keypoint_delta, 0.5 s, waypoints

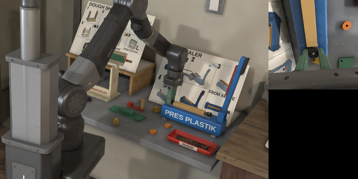R 246 784 1689, 0 100 0, -52 0 -85, 24. Base. Camera 866, 4 40 91, 100 -10 0

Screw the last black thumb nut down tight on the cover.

R500500500532500487471500512 B500500500
